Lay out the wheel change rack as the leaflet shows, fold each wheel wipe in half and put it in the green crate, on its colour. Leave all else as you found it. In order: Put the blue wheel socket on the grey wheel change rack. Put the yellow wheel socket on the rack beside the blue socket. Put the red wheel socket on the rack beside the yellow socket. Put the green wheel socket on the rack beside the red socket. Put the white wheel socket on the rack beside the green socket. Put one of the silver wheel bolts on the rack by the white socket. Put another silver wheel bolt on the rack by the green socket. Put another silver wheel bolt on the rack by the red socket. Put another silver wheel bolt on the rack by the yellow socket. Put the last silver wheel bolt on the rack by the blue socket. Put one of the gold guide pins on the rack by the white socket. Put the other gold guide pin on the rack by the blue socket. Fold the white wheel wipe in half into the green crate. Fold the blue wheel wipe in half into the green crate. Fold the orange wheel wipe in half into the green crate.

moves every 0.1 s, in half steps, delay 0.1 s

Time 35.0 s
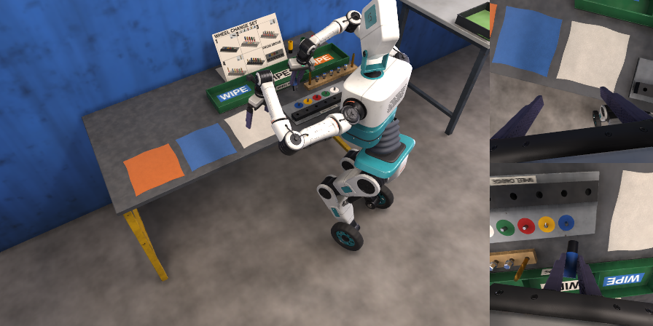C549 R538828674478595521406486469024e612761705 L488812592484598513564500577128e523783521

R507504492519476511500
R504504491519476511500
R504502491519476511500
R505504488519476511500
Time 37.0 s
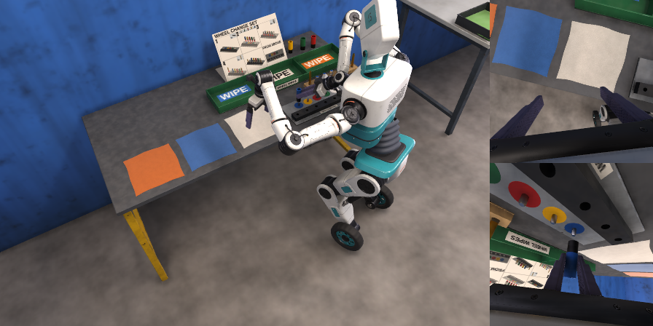C549 R542839663423557530463500407024e611758702 L488812592484598513564500577128e523783521

hold
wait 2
R503504501e501496497
R504508503e499498498
R503510501
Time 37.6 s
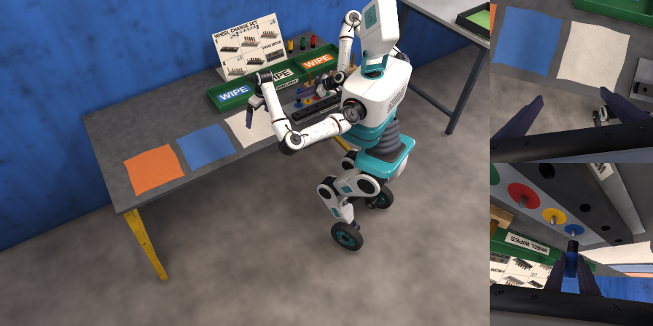C549 R542840663423557530463500407024e611758702 L488812592484598513564500577128e523783521

R501512502
R500510500
R500508500
R500508500
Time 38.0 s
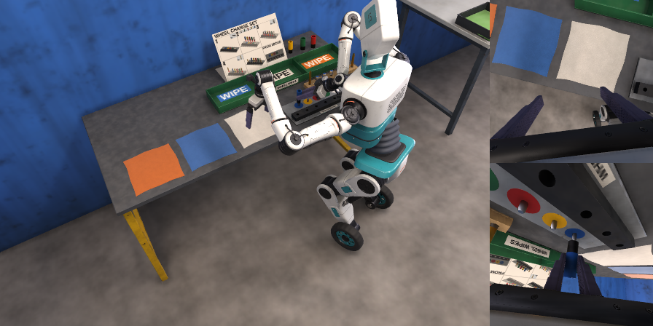C549 R543842663423557530463500407024e610759702 L488812592484598513564500577128e523783521

R500510500
R500510500
R500508500
R500506500
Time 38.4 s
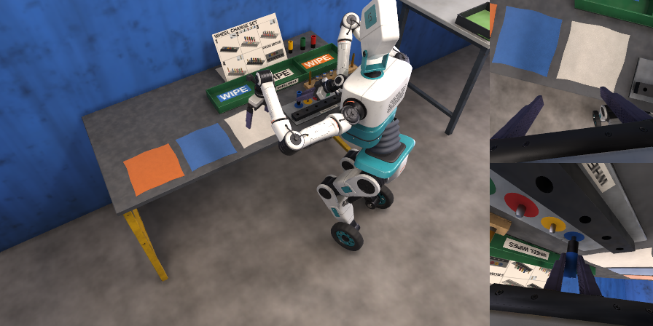C549 R543844663423557530463500407024e609761701 L488812592484598513564500577128e523783521

R500508500
R500508500
R500506500
R500506500
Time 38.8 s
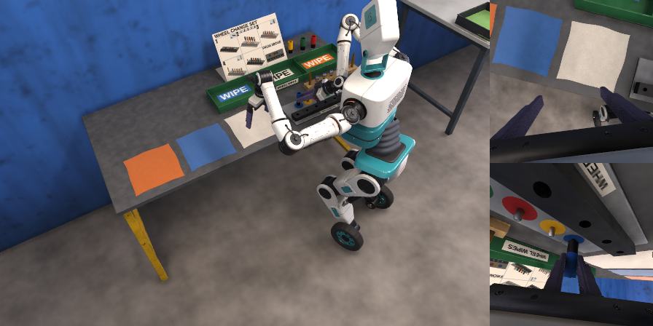C549 R543846663423557530463500407024e608762701 L488812592484598513564500577128e523783521

hold
R502504499
R502504499
R501506502
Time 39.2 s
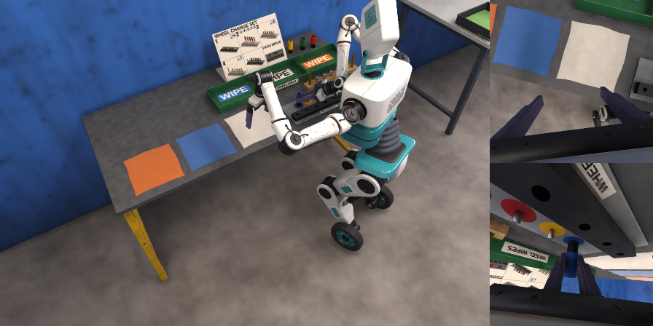C549 R543847663423557530463500407024e607763701 L488812592484598513564500577128e523783521

hold
hold
R498504501500500500520
hold
hold
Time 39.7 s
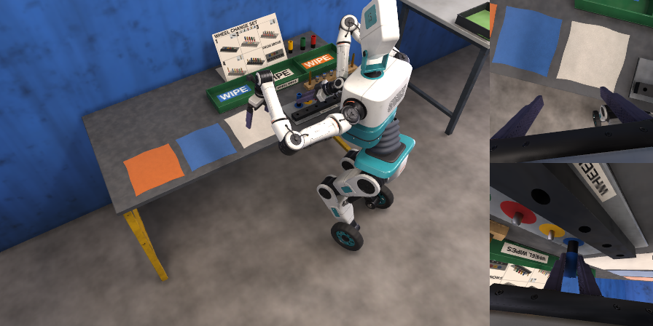C549 R543847663423556530463500407024e607763701 L488812592484598513564500577128e523783521

hold
hold
hold
R504486498
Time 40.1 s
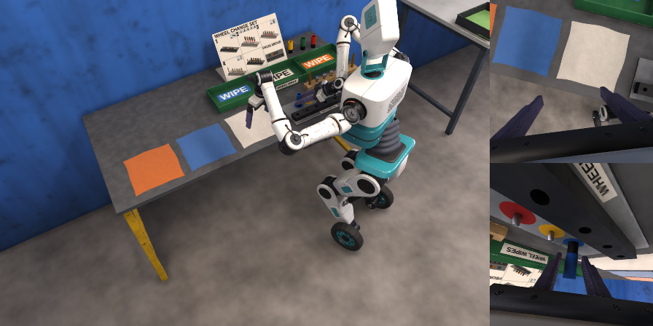C549 R542848663423556530463500407044e607764701 L488812592484598513564500577128e523783521

R505472497
R508458498
R509448500
R509440500499502498500
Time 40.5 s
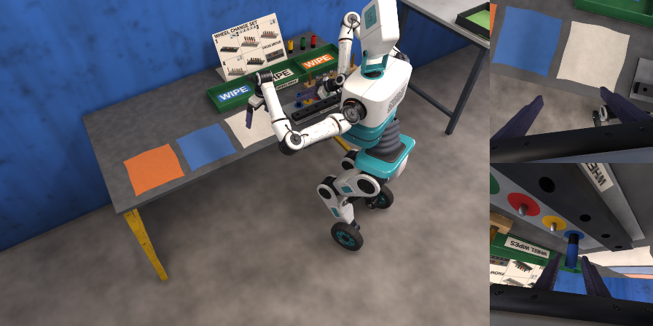C549 R544841663423557530463500407044e610760702 L488812592484598513564500577128e523783521

R510438502496506497500
R510446511491514496500
R510460520486522494500
R509476522481526494500
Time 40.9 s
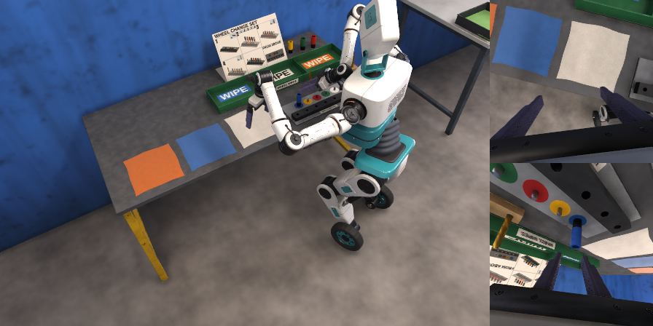C549 R546828665427560533456496410044e618752704 L488812592484598513564500577128e523783521

R510484524481526494504
R510492524482526491500
R510496524482528491500
R511496526482528491497
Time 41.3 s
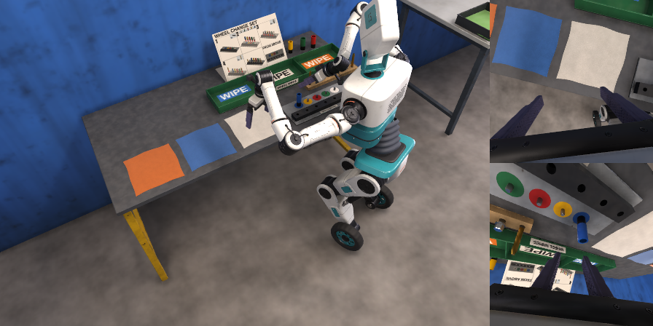C549 R548825670438569537438487422048e622751707 L488812592484598513564500577128e523783521

R513496525483526493500
R512496523483526493500e512498510
R510496524482526491500
R509494522482528491500
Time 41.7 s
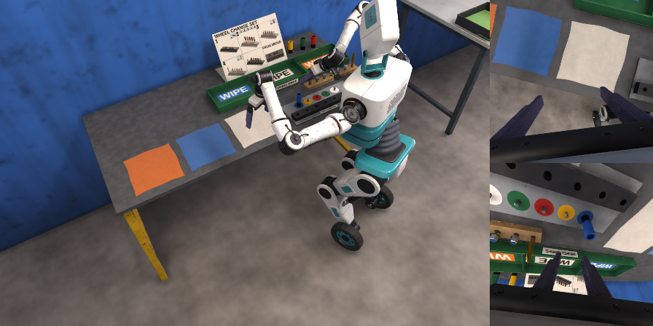C549 R551824675451578539423482439045e624751709 L488812592484598513564500577128e523783521

R509496522483528493503
R511496521483526493500
R511496521480526492500
R509498522480526492500
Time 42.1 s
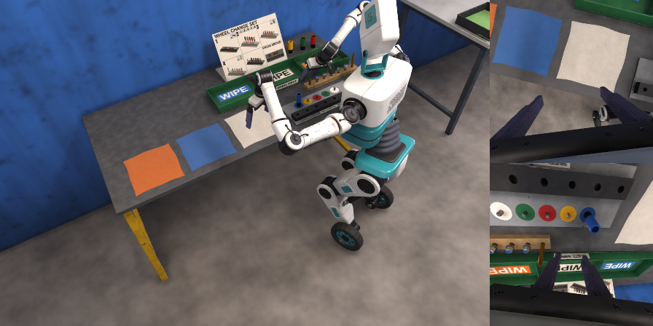C549 R553823680464586536411480459046e626752711 L488812592484598513564500577128e523783521

R507498523483526493500
R507496523483528493500
R509494522483528493500
R509496522484528495500
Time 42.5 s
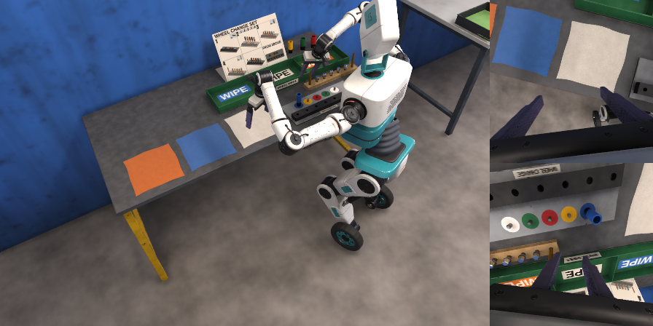C549 R555823685476593529404481482048e628755714 L488812592484598513564500577128e523783521

R507496523482528496505
R508494525482526496500
R508494525482528496500
R508496525483528497500
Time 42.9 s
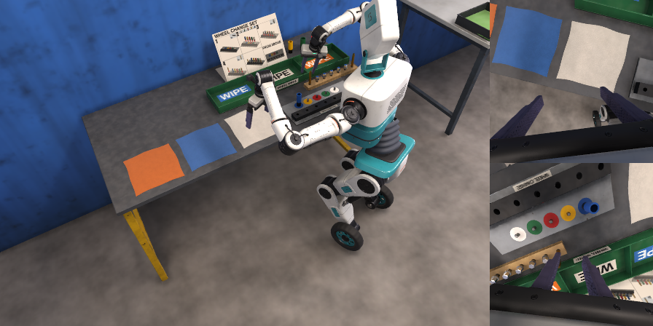C549 R557821691485597520401484505048e630757717 L488812592484598513564500577128e523783521

R507496528483528497500
R508496529484528499500e516504510
R506494530484528499500
R504494529485528501500
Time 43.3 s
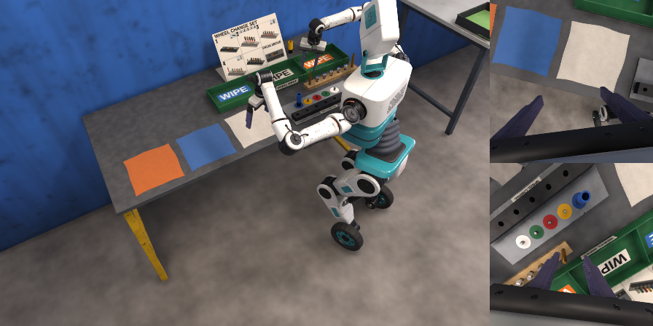C549 R559821697490599510405487528053e634759720 L488812592484598513564500577128e523783521

R505496531485530501503
R504496534487530502500
R505498536487530502500
R504498538487530505500
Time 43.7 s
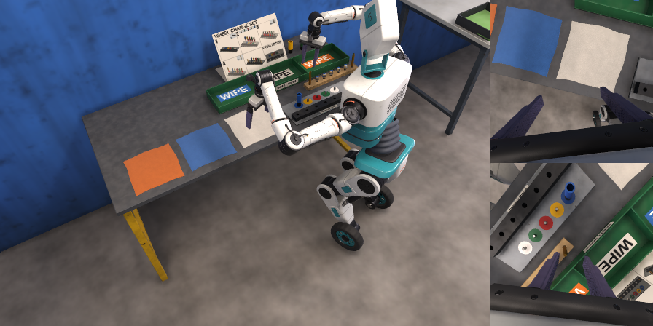C549 R560819704490600501414491551053e638761723 L488812592484598513564500577128e523783521

R503498541488530508503
R500498545491530509495
R498500546493530508500
R497500547494530510500
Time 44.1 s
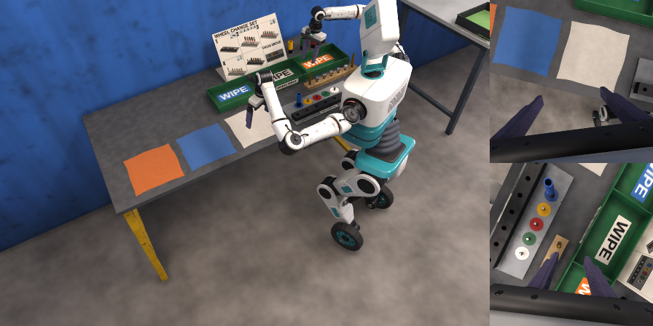C549 R560819713484599495429492570056e644764726 L488812592484598513564500577128e523783521

R498500548495532512505
R499502550495532512500
R500502549494530510500
R500500549495530512500e530504507
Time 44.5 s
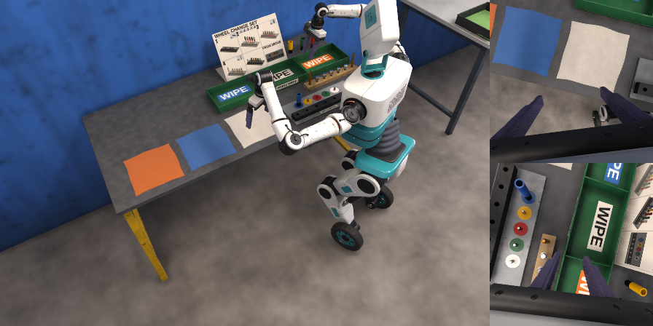C549 R560819724475597495449491585051e650767729 L488812592484598513564500577128e523783521

R500498549495530512500
R501498551495530512500
R499500552495530512500
R499502550495532512500
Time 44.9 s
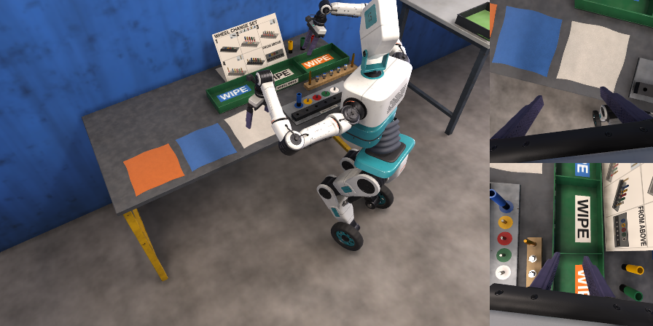C549 R560819735466594498471491595051e656769730 L488812592484598513564500577128e523782521

R498502548495532512500
R496504549495530512500
R495506552496530511500
R493506553497530513500
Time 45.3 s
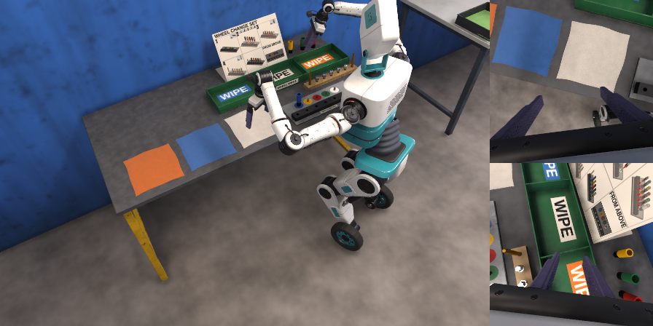C549 R559820747458591503495494600051e660771732 L488812592484598513564500577128e523783521

R490506552497532513500
R490508552499532512500
R489510553501530511500
R487512554502530513500
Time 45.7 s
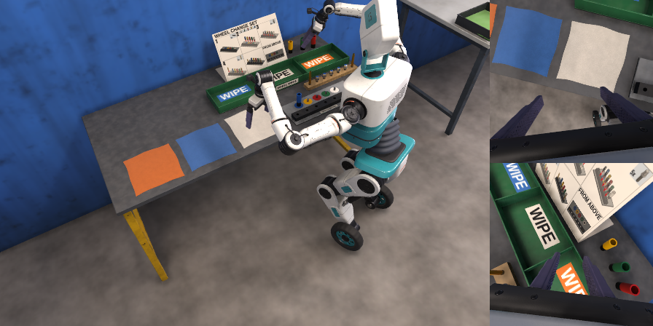C549 R557822758452587513519497598051e662773732 L488812592484598513564500577128e523783521

R484514553502532513500e496500500
R482518554504532512500
R481518555506530512500
R479522556506530512500
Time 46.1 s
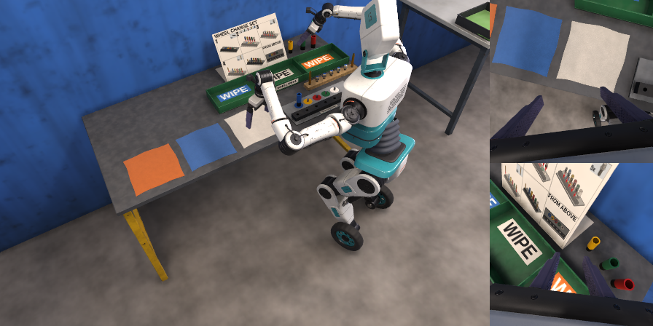C549 R553825770449582526542498591051e661774732 L488812592484598513564500577128e523783521

R476524555505532511500
R473522554507532510500
R475524553508530512500
R478520549508528512500
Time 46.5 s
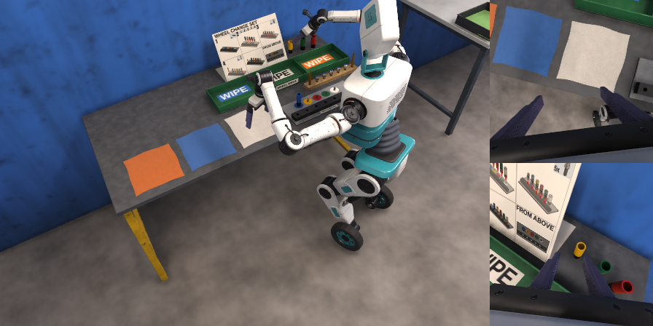C549 R548830782450576542563498578051e654776732 L488812592484598513564500577128e523782521

R482518540506524508500
R486512530504518507500
R490510521503512505500
R497504513
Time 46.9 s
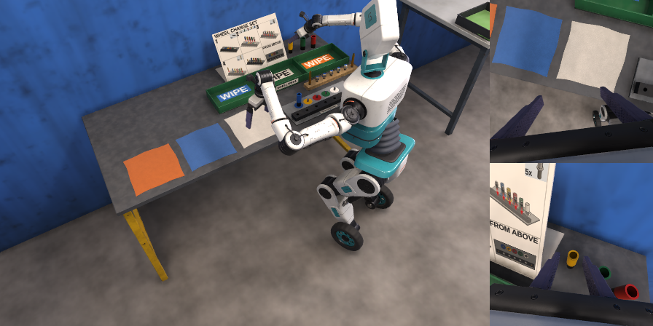C549 R544834791453572552575501566051e647778732 L488812592484598513564500577128e523782521

R500502504
R500500500
hold
R500502500
R497508504
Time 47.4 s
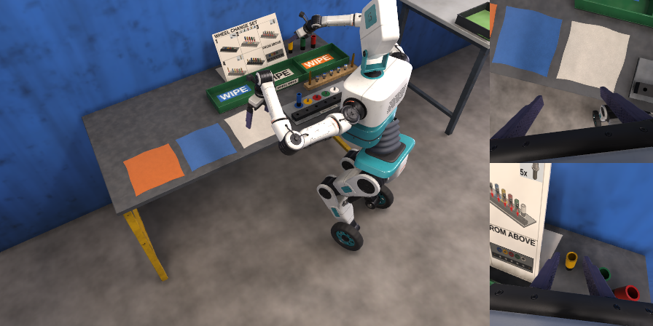C549 R544834792454571553576500565051e646779732 L488812592484598513564500577128e523783521

R495516507
R492524511500502500500
R488530513
R489534514e478512496
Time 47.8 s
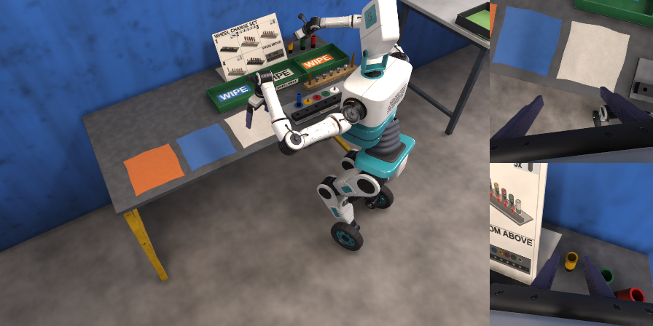C549 R543839793454571553576500565051e644780732 L488812592484598513564500577128e523783521

R488536517
R490532516
R492528511
R493520508
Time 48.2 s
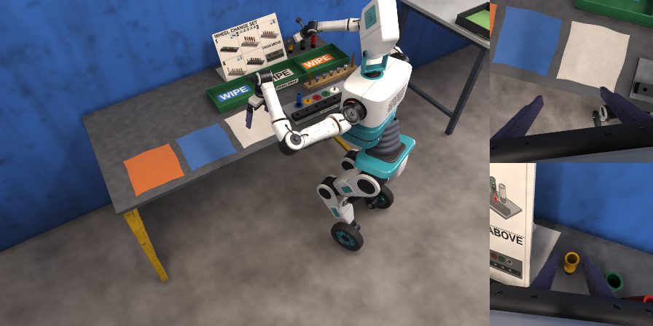C549 R540846797454571553576500565051e639784731 L488812592484598513564500577128e523783521

R494514505
hold
R500502500
hold
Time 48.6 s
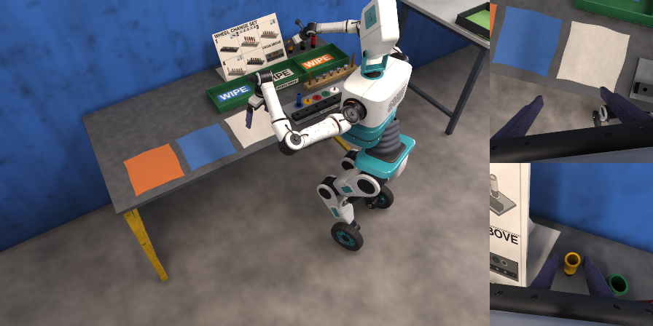C549 R539849798454571554576500565051e637787730 L488812592484598513564500577128e523783521

hold
R500500500500500500460
R500500500500500500460
R500500500500500500460
hold
R500500500500500500461
hold
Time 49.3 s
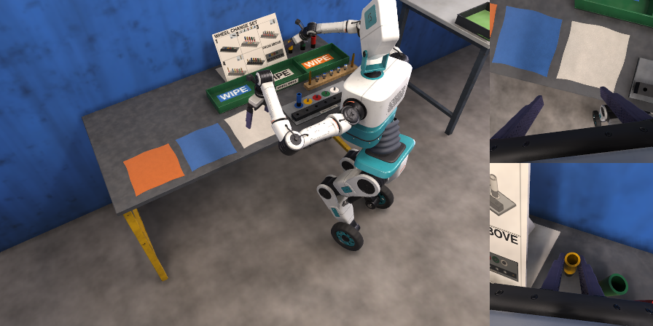C549 R539849798454571554576500565028e637787730 L488812592484598513564500577128e523783521

hold
hold
R501488497
R502474495
R505456493
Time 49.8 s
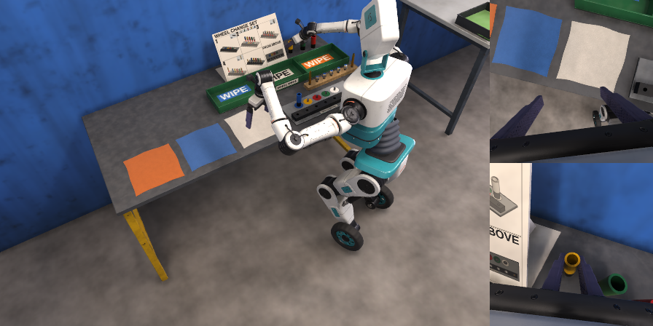C549 R539847797454571554576500565028e637786730 L488812592484598513564500577128e523783521

R506444490
R505438488
R505436484
R505438475500496500500
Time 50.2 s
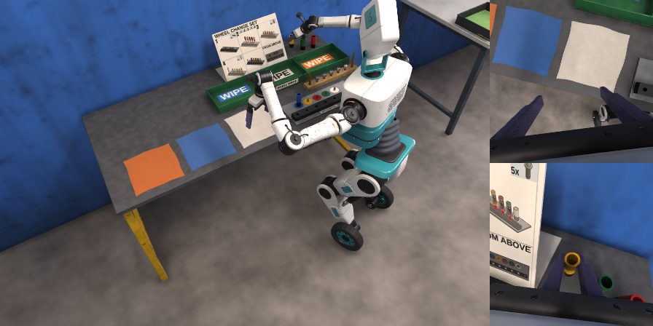C549 R541835795454571554576500565028e641781731 L488812592484598513564500577128e523783521

R507442465500492500500
R508450449500488500500
R505460430500484500500
R505470421500480500500e541476502
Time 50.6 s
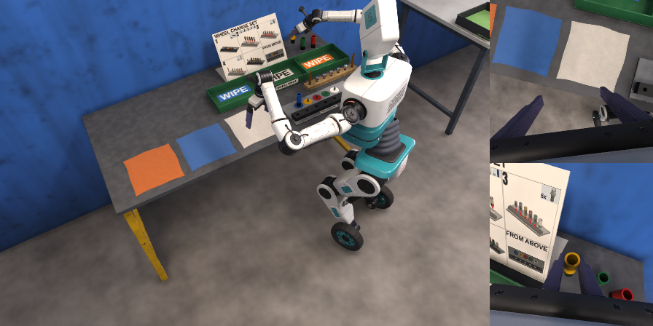C549 R542823785450571550571500570028e647775731 L488812592484598513564500577128e523783521

R507478416499478498500
R505482412499476498500
R502482411500476500500
R503484413500476500500
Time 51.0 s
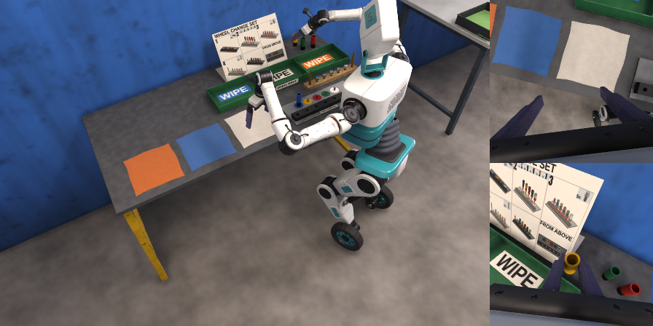C549 R543818766443571542558499581028e656771731 L488812592484598513564500577128e523783521

R506488414497476499500
R506488414497476499500
R508486413500478500500e521490496
R508486413500478500500e518488495
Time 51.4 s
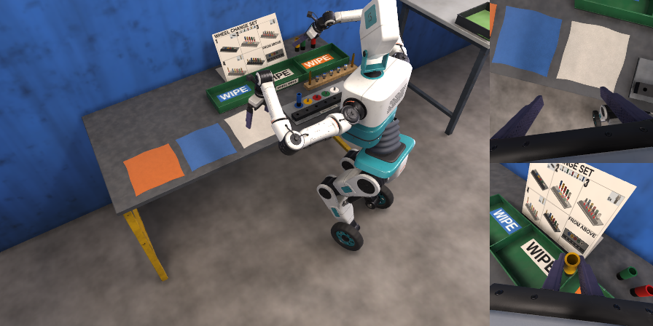C549 R545815747436571531543500590028e662770731 L488812592484598513564500577128e523783521

R507490411499476498500e514494497
R508496411499476498500e513496498
R508498411498478501500e511496499
R508498411498478501500
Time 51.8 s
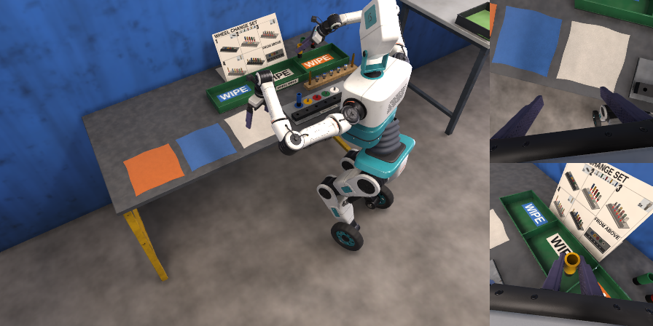C549 R547813728432571519527499596028e666768730 L488812592484598513564500577128e523783521

R508500411499476498500
R508502411499476498500
R511504411500478500500
R513504410498478501500
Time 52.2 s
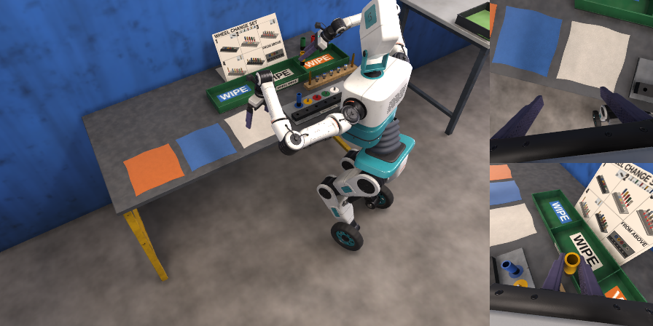C549 R549813708430571507510500600028e666767730 L488812592484598513564500577128e523783521

R512506409498476501500e491490496
R510506410500478500500
R511506411500478500500
R512510413499478498500
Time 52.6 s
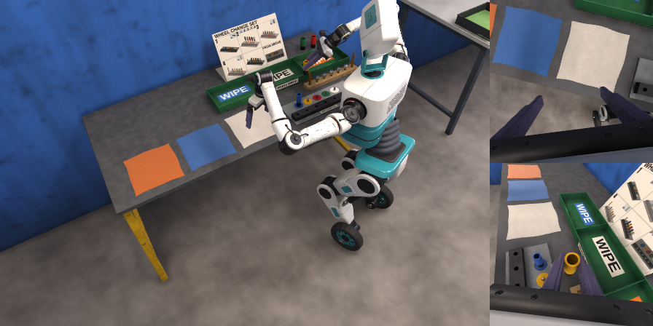C549 R551814688430571495493499600028e664765730 L488812592484598513564500577128e523782521

R510516419499480498500
R506528432500482500500
R506540450498486501500e478506500
R505550475e484512504
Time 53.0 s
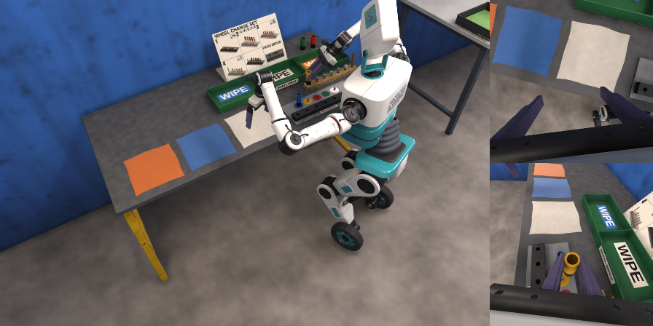C549 R553820671431571485479500598028e658765729 L488812592484598513564500577128e523782521

R502554490500498500500e485520505
R503554496e486526507
R502552499e488528508
R501544502e490524507
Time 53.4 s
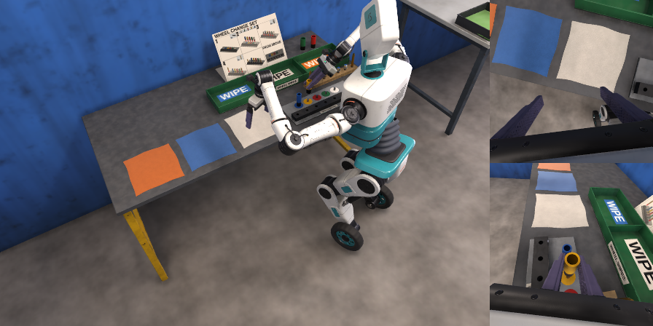C549 R554831669432571484477500597028e654769730 L488812592484598513564500577128e523783521

R500538500e492522506
R500528500e493518504
R500522500e495514503
R500510500e496506502
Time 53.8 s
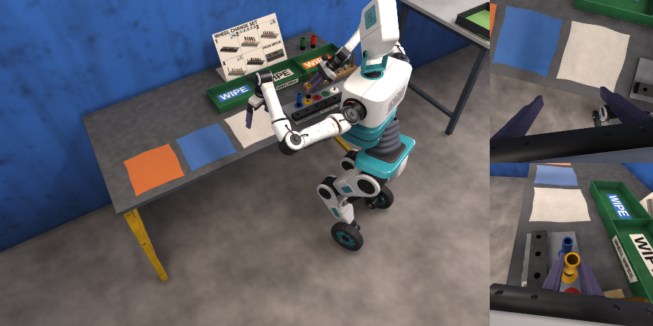C549 R554839669432571484477500597028e652774731 L488812592484598513564500577128e523783521

Re498500501
hold
hold
R500500500
R498504501
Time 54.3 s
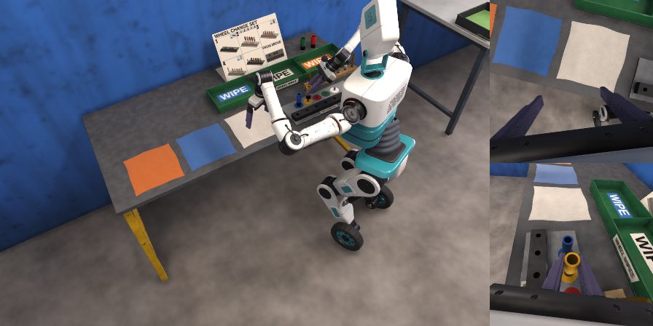C549 R554840669432571484477500597028e651775732 L488812592484598513564500577128e523783521

R496508502
R498510501
R498510501
R500510500
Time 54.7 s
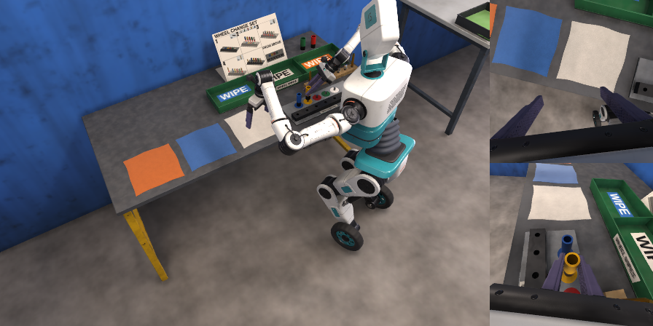C549 R553842669432571484477500597028e651776732 L488812592484598513564500577128e523783521

R500510500
R500510500
R500510500
R500510500
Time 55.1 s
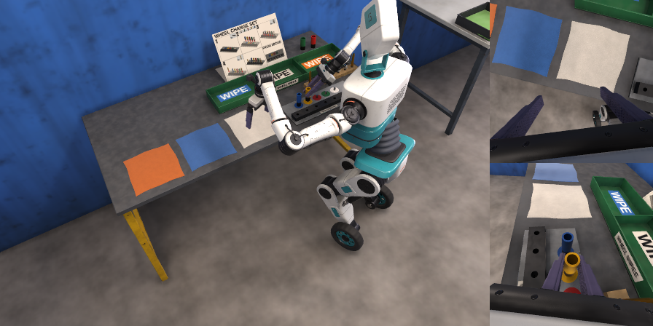C549 R553844669432571484477500597028e650777732 L488812592484598513564500577128e523783521

R500508500
R500506500
R500504500
R500504500
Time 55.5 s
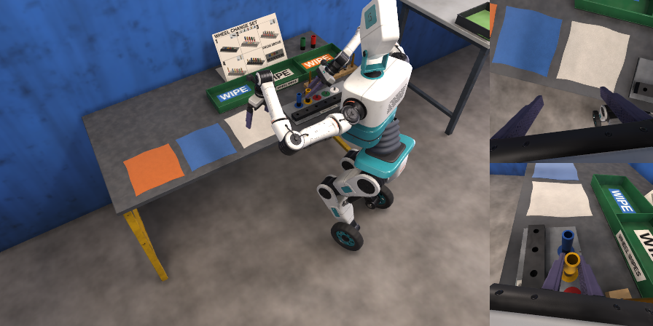C549 R553846669432571484477500597028e650779732 L488812592484598513564500577128e523783521

R500504500
R500504500
R500506500
R500508500
